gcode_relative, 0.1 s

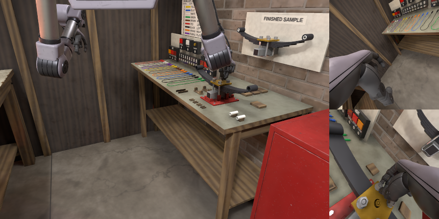R 483 -494 985, -1 -1 -100, 71 -71 0, 0, tips 14 37 123, 21 58 125, 5 45 122, -12 43 56, -28 40 51. L 440 298 1143, 0 0 -100, -100 1 0, 38, tips 15 -10 115, 24 -82 117, 5 -43 74, -11 -40 66, -27 -38 59. Base. Camera -770 -141 1353, 91 0 -41, -1 -100 -1

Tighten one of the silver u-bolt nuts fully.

T1 G91 G1 X0.0 Y0.0 Z0.0 A0.0 B0.0 C-3.2 S0.0
T2 G91 G1 X0.0 Y0.0 Z0.0 A0.0 B0.0 C0.0 S37.6
